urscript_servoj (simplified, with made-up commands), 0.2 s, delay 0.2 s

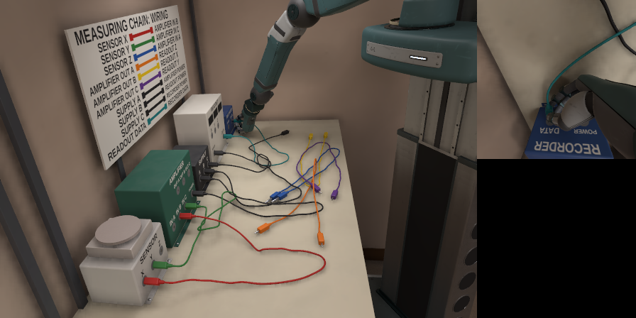R joints 73 96 53 -11 -169, 257 -703 43, 18 -96 -19, 9 21 -97, 6, tips 14 37 123, 24 58 125, 5 57 125. Torso joints 848. Base. Camera 711 652 567, -28 -86 -44, -93 35 -9
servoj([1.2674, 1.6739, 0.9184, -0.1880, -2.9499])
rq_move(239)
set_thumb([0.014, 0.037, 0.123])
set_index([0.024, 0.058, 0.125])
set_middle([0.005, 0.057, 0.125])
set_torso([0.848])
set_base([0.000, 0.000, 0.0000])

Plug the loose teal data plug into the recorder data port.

servoj([1.2617, 1.7218, 0.8325, -0.1972, -2.9805])
rq_move(255)
set_thumb([0.017, 0.066, 0.110])
set_index([0.020, 0.040, 0.117])
set_middle([0.006, 0.042, 0.118])
set_base([0.000, 0.000, 0.0002])
